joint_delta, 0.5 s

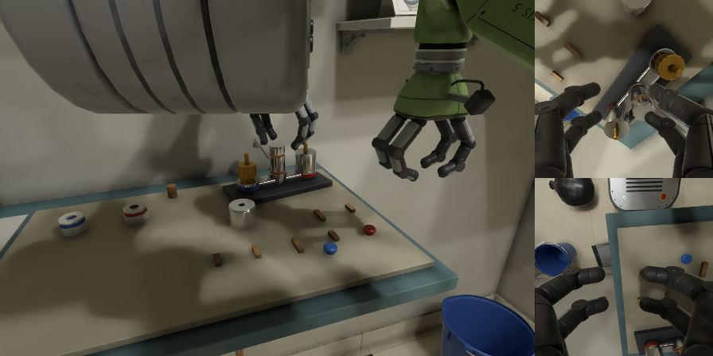R joints -13 -53 83 87 112 157 35, 344 -138 137, 0 0 -100, 0 100 0, 35, tips 19 -26 131, 18 25 131, -18 24 130, -18 -25 131. L joints -21 15 57 35 51 -136 -62, 567 8 145, 1 -1 -100, 70 71 1, 53, tips 19 35 147, 18 -34 147, -18 -34 146, -18 34 146. Torso joints 790. Base. Camera -35 187 336, 89 -21 -41, -24 -97 -3

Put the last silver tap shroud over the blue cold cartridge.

R500502501497499500500501t500500500i500500500m500499500r500500500 L579222651635525467523501t500500500i500500500m500500500r500501500 B500500500
